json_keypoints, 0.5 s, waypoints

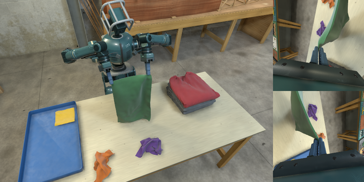R 574 -182 1291, 51 9 -85, 86 1 52, 4. L 570 57 1293, 51 -7 -86, -86 -1 -51, 5. Base. Camera 1317 -288 1938, -67 24 -70, 34 94 0
{"right": {"points": [512.1, -192.3, 1393.1, 563.4, -182.1, 1284.4, 584.2, -181.9, 1296.9]}, "left": {"points": [509.0, 66.3, 1395.7, 559.6, 57.3, 1286.5, 581.1, 57.5, 1299.4]}, "base": [0.0, 0.0, 0.000]}

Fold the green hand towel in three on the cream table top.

{"right": {"points": [516.6, -195.5, 1395.8, 569.4, -186.4, 1287.5, 591.9, -186.8, 1301.7]}, "left": {"points": [520.2, 63.6, 1398.3, 572.2, 52.9, 1289.9, 594.9, 52.4, 1304.1]}, "base": [0.0, -0.2, 0.000]}
